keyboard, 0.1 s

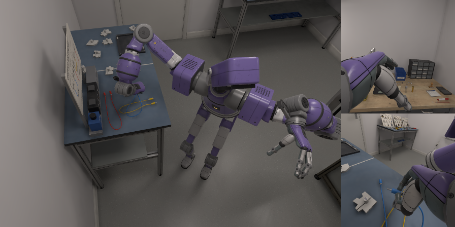R -168 1063 915, -22 92 32, 82 0 57, 0, tips 18 35 106, 19 56 108, 7 44 64, -10 42 57. L 413 718 317, -53 62 -58, -41 41 81, 96, tips 15 12 123, 21 -106 124, 4 -106 125, -13 -107 122. Base. Camera 1172, 3 81 58, 100 -4 0

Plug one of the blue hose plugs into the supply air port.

R> a11 f2 s18 q6
